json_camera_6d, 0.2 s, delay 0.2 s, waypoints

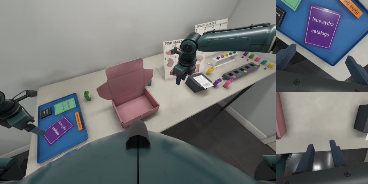R 228 -63 570, 14 57 81, 75 -60 29, 34. L -456 149 478, 0 64 77, 82 44 -37, 110. Base. Head 0 50. Camera 598, 0 -64 -77
{"right": {"position": [0.228, -0.063, 0.570], "rotation": [-0.648, -0.568, 0.507, 0.749, -0.596, 0.290], "gripper": 0.034}, "left": {"position": [-0.456, 0.149, 0.478], "rotation": [0.577, -0.625, 0.527, 0.817, 0.442, -0.370], "gripper": 0.110}, "base": [0.000, 0.000, 0.000], "head": [0.000, 0.872]}

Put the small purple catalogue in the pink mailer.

{"right": {"position": [0.229, -0.062, 0.569], "rotation": [-0.643, -0.572, 0.509, 0.754, -0.590, 0.290], "gripper": 0.034}, "left": {"position": [-0.455, 0.149, 0.477], "rotation": [0.577, -0.625, 0.526, 0.817, 0.443, -0.369], "gripper": 0.110}, "base": [0.001, 0.006, -0.018], "head": [0.002, 0.872]}
